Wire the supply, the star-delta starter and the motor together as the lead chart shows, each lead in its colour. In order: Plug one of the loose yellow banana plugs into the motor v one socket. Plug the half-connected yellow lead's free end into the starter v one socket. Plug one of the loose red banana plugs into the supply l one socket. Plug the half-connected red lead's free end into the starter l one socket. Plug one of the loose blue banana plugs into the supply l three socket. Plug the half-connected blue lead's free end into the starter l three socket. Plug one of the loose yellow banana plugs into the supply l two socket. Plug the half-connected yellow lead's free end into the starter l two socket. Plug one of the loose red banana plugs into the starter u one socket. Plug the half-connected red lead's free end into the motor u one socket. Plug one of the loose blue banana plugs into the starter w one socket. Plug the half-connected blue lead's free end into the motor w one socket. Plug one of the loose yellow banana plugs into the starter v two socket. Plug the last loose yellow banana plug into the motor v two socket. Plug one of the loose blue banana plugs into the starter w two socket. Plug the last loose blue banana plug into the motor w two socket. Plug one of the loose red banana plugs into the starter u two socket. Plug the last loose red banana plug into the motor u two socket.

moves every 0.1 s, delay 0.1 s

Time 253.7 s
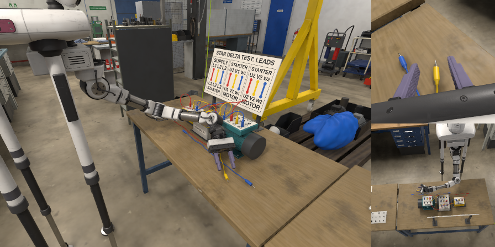C528 R542640411515556419402500482040e460617510

R500516501
R499515500
R500513500
R500508500
R500505500
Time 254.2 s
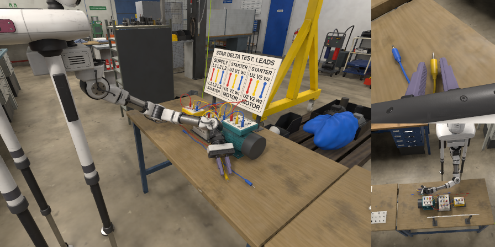C528 R542647411514556419402500483024e459619509

hold
hold
R500500500500500500476
hold
hold
hold
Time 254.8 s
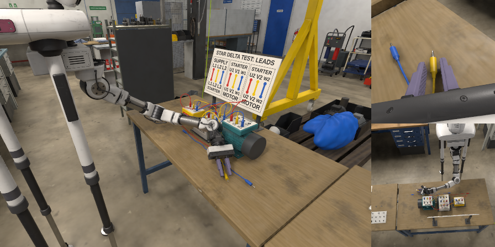C528 R542648411514556419402500483018e459620509

hold
hold
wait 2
R500499500
R500497500
R500490500
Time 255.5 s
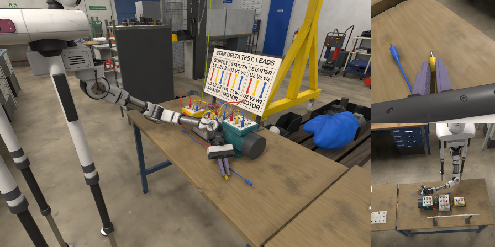C528 R542647411514556419402500483011e459619509

R500483500
R500474499
R500466499e509484507
R500459500501501500500e511478509
R499454502503502499500e513474509
